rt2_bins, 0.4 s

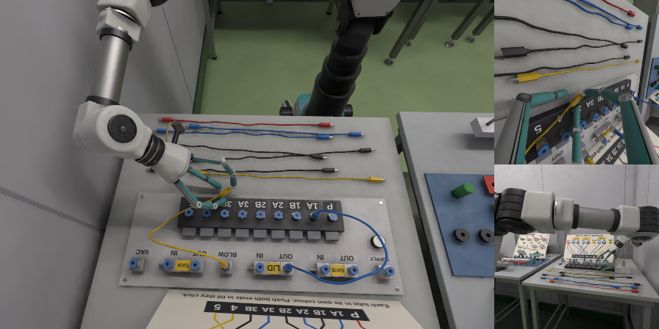R 533 -439 38, 9 58 -81, 60 62 51, 39, tips 0 -26 200, 23 13 200, -22 13 200. Base. Camera 762 -381 654, -43 0 -90, 3 100 -1

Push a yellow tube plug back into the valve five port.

0 122 128 128 133 128 126 198 128 128 128 128 128 128 128 128 128 128 128 128
